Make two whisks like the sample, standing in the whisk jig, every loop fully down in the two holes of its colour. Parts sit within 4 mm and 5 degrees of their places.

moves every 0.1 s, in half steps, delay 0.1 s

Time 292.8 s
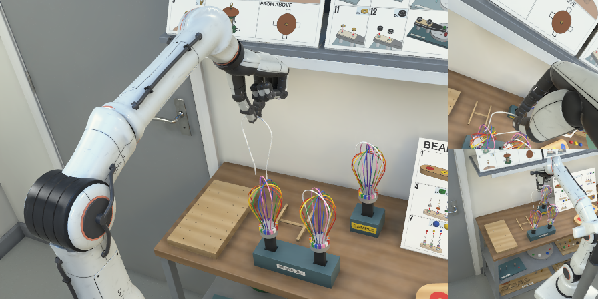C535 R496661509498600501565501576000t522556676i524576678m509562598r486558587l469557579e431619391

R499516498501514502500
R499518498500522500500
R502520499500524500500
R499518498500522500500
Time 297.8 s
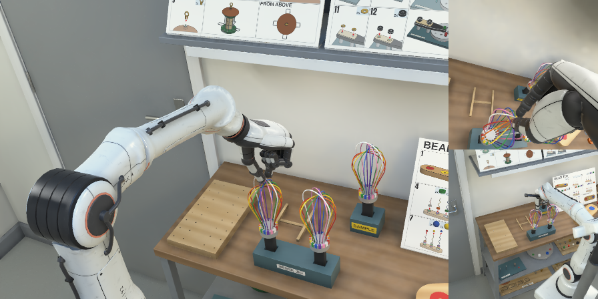C535 R497705508498600502581501559000t522553677i524578678m509562598r486558587l469557578e432619392

Rt500497500m500500503r500500503l500500502
Rt500498500m500500503r500498504l500500502
Rt500499500m500500503r500500503l500500502
Rm500500503r500500503l500500502
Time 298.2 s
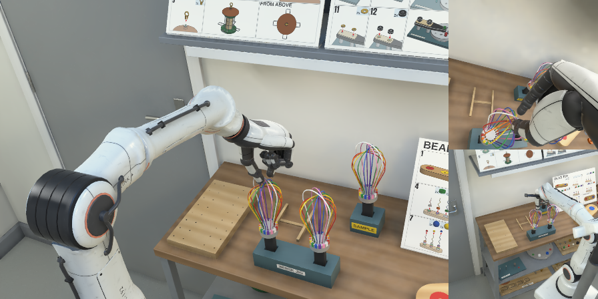C535 R497705508498600502581500559001t522550676i523583678m509562601r486557590l469557580e432619391

Rm500500503r500500503l500500502
R500496500m500500503l501500502
R499480498l501499501
R500462496t500497500i499503500l501499501
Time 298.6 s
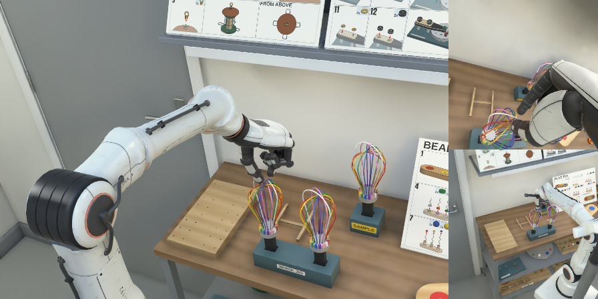C535 R497705509498600502581500559002t522549676i523583678m509562604r486557593l469557583e432619391

R500442486t500496500i499505500l500499501
R502438468t500496500i499504500
R502450440500496500500
R503472414499494498500l501500501
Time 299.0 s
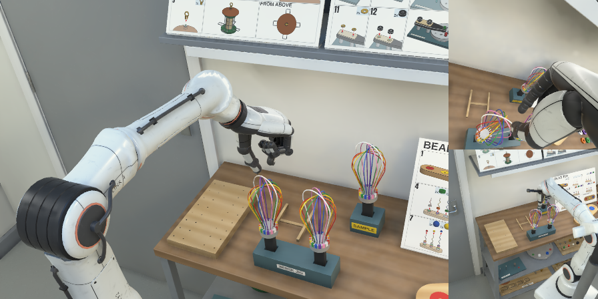C535 R497692504499600502581500559008t521545676i522587678m509562605r486557594l469556584e429619387

R505482402497494499500
R506484404497494499500
R504486415497496499500
R501492445
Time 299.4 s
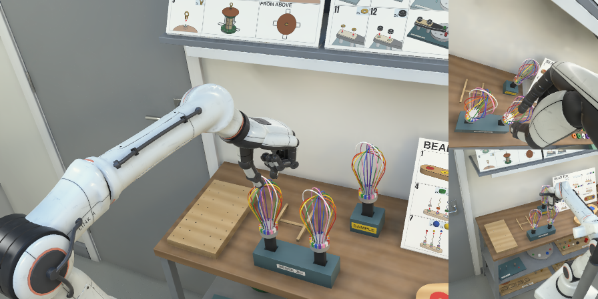C535 R498688483500600502578499563009t521545676i522587678m509562606r486557594l470556585e419623373

R502498480
hold
hold
R500500500
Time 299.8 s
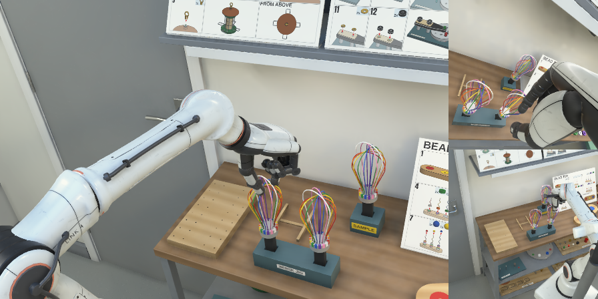C535 R499688479500600501577500563009t521545676i522587678m509562606r486557594l470556585e414625370

hold
hold
hold
hold
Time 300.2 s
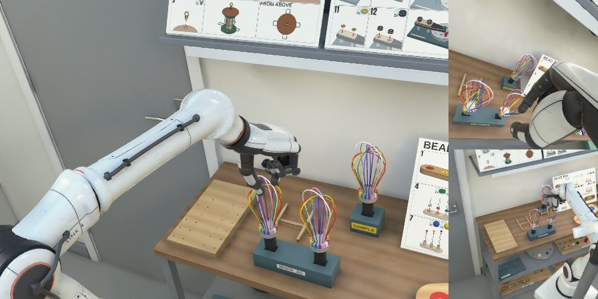C535 R498688479499600501578500563009t521545676i522587678m509562606r486557594l470556585e414624370

hold
hold
hold
hold
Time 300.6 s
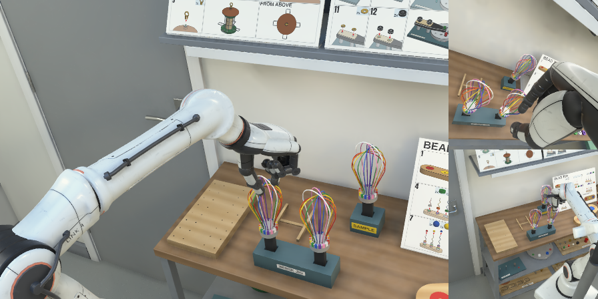C535 R498688479499600501578500563009t521545676i522587678m509562606r486557594l470556585e414624370

done
